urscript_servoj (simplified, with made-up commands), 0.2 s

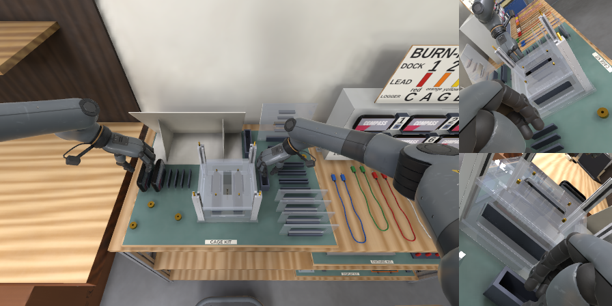R joints 57 41 -80 61 123 -50 -84, 581 -160 76, 0 1 -100, -2 100 1, 13, tips 17 32 124, 25 61 125, 6 61 125, -14 62 121. L joints 75 80 -98 97 138 -43 -78, 515 285 213, -1 0 -100, -16 99 0, 33, tips 16 -22 124, 26 -72 125, 6 -71 125, -15 -72 121. Torso joints 887. Base. Head -1 52. Camera 125 -1 775, 62 -1 -78, -1 -100 0
right: servoj([0.9975, 0.7209, -1.3881, 1.0611, 2.1485, -0.8798, -1.4620])
right: rq_move(221)
right: set_thumb([0.017, 0.032, 0.124])
right: set_index([0.025, 0.061, 0.125])
right: set_middle([0.006, 0.061, 0.125])
right: set_ring([-0.014, 0.062, 0.121])
left: servoj([1.3020, 1.3936, -1.7128, 1.6999, 2.4152, -0.7574, -1.3604])
left: rq_move(167)
left: set_thumb([0.016, -0.022, 0.124])
left: set_index([0.026, -0.072, 0.125])
left: set_middle([0.006, -0.071, 0.125])
left: set_ring([-0.015, -0.072, 0.121])
set_torso([0.887])
set_base([0.000, 0.000, 0.0000])
set_head([-0.0111, 0.9001])

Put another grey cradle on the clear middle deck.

right: servoj([0.9657, 0.6507, -1.3600, 0.9527, 2.1386, -0.8952, -1.5181])
right: rq_move(222)
right: set_index([0.025, 0.061, 0.124])
right: set_middle([0.006, 0.061, 0.124])
right: set_ring([-0.014, 0.063, 0.121])
left: rq_move(166)
left: set_middle([0.006, -0.072, 0.125])
set_base([0.000, 0.000, 0.0002])
